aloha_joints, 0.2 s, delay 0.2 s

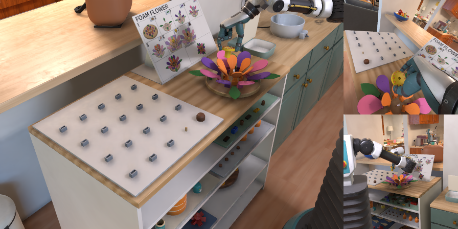R joints 5 59 110 57 -58 29, 494 -410 194, 13 27 -95, 99 -11 10, 29, tips 15 16 124, 15 74 126, 7 45 63, -10 43 56, -22 42 51. Torso joints 397. Base. Camera 796 781 774, -6 -80 -59, -100 8 -2
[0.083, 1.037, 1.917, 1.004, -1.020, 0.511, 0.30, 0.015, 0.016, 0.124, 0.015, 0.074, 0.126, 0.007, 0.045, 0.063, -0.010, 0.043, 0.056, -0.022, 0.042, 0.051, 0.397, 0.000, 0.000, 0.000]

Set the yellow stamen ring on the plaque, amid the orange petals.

[-0.089, 1.205, 1.948, 0.919, -1.004, 0.511, 0.14, 0.016, 0.031, 0.122, 0.017, 0.058, 0.123, 0.007, 0.044, 0.063, -0.011, 0.042, 0.056, -0.021, 0.041, 0.052, 0.397, 0.000, 0.000, 0.000]
